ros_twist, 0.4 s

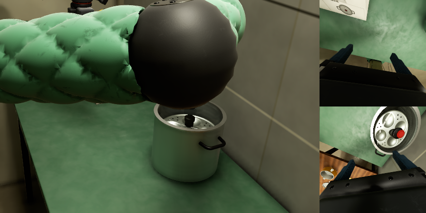R 709 -269 1111, 1 0 -100, 78 62 1, 110. L 582 236 1072, 0 0 -100, 0 -100 0, 110. Base. Camera 190 -975 1485, 46 76 -46, 87 -48 7

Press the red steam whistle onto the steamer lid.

right_twist: {linear: {x: -0.120, y: -0.168, z: 0.017}, angular: {x: 0.00, y: 0.00, z: 0.00}}
right_gripper: {position: 0.110}
left_twist: {linear: {x: 0.000, y: 0.000, z: 0.000}, angular: {x: 0.00, y: 0.00, z: 0.00}}
left_gripper: {position: 0.110}
cmd_vel: {linear: {x: 0.000, y: 0.000}, angular: {z: 0.000}}
